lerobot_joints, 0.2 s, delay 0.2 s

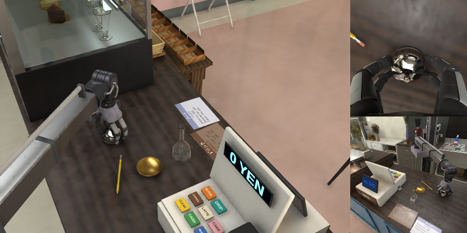R joints -86 222 210 0 -90 -71, 121 909 22, 0 0 -100, -92 40 0, 66, tips 19 -43 147, 18 39 146, -18 38 146, -18 -43 146. Torso joints 713. Camera 645 -31 1036, -21 72 -66, 96 28 1
{"j1.pos": -85.6, "j2.pos": 221.6, "j3.pos": 210.2, "j4.pos": -0.3, "j5.pos": -90.1, "j6.pos": -70.6, "grip.pos": 53, "thumb_x.pos": 18.8, "thumb_y.pos": -43.4, "thumb_z.pos": 146.5, "index_x.pos": 18.4, "index_y.pos": 38.9, "index_z.pos": 146.3, "middle_x.pos": -18.4, "middle_y.pos": 38.1, "middle_z.pos": 146.3, "ring_x.pos": -18.4, "ring_y.pos": -42.6, "ring_z.pos": 146.5, "t1.pos": 713.0}

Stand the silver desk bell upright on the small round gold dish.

{"j1.pos": -85.6, "j2.pos": 221.7, "j3.pos": 210.3, "j4.pos": -0.2, "j5.pos": -90.1, "j6.pos": -70.7, "grip.pos": 41, "thumb_x.pos": 18.5, "thumb_y.pos": -28.6, "thumb_z.pos": 144.9, "index_x.pos": 18.4, "index_y.pos": 13.9, "index_z.pos": 141.3, "middle_x.pos": -18.4, "middle_y.pos": 13.1, "middle_z.pos": 141.3, "ring_x.pos": -18.4, "ring_y.pos": -14.2, "ring_z.pos": 141.6, "t1.pos": 733.4}
